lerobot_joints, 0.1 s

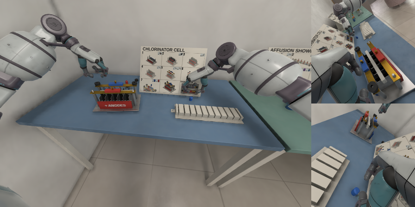R joints 117 24 -73 72 109 -79 -57, 833 15 56, 1 0 -100, -20 98 0, 19, tips 25 31 133, 25 86 135, 9 54 93. L joints 74 71 -11 92 108 -98 -51, 639 536 153, 0 -1 -100, -37 93 -1, 23, tips 25 -28 133, 25 -89 135, 9 -54 93. Torso joints 284. Camera 255 31 422, 71 28 -65, 37 -93 0
{"right_j1.pos": 117.2, "right_j2.pos": 24.4, "right_j3.pos": -73.5, "right_j4.pos": 71.8, "right_j5.pos": 108.7, "right_j6.pos": -78.7, "right_j7.pos": -57.1, "right_grip.pos": 16, "right_thumb_x.pos": 24.5, "right_thumb_y.pos": 30.5, "right_thumb_z.pos": 133.4, "right_index_x.pos": 25.3, "right_index_y.pos": 85.8, "right_index_z.pos": 134.7, "right_middle_x.pos": 8.7, "right_middle_y.pos": 54.3, "right_middle_z.pos": 92.5, "left_j1.pos": 74.4, "left_j2.pos": 71.4, "left_j3.pos": -10.7, "left_j4.pos": 92.4, "left_j5.pos": 107.6, "left_j6.pos": -97.8, "left_j7.pos": -51.0, "left_grip.pos": 19, "left_thumb_x.pos": 24.5, "left_thumb_y.pos": -28.3, "left_thumb_z.pos": 133.1, "left_index_x.pos": 24.9, "left_index_y.pos": -88.7, "left_index_z.pos": 134.7, "left_middle_x.pos": 8.9, "left_middle_y.pos": -54.3, "left_middle_z.pos": 92.9, "t1.pos": 283.9}

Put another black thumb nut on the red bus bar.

{"right_j1.pos": 117.2, "right_j2.pos": 24.4, "right_j3.pos": -73.5, "right_j4.pos": 71.8, "right_j5.pos": 108.7, "right_j6.pos": -78.7, "right_j7.pos": -57.1, "right_grip.pos": 16, "right_thumb_x.pos": 24.6, "right_thumb_y.pos": 30.7, "right_thumb_z.pos": 133.3, "right_index_x.pos": 25.0, "right_index_y.pos": 85.9, "right_index_z.pos": 134.7, "right_middle_x.pos": 8.7, "right_middle_y.pos": 54.7, "right_middle_z.pos": 92.2, "left_j1.pos": 79.2, "left_j2.pos": 68.7, "left_j3.pos": -13.4, "left_j4.pos": 90.9, "left_j5.pos": 102.4, "left_j6.pos": -96.0, "left_j7.pos": -44.2, "left_grip.pos": 19, "left_thumb_x.pos": 24.5, "left_thumb_y.pos": -28.5, "left_thumb_z.pos": 133.1, "left_index_x.pos": 24.6, "left_index_y.pos": -88.6, "left_index_z.pos": 134.7, "left_middle_x.pos": 8.9, "left_middle_y.pos": -54.3, "left_middle_z.pos": 93.1, "t1.pos": 283.8}
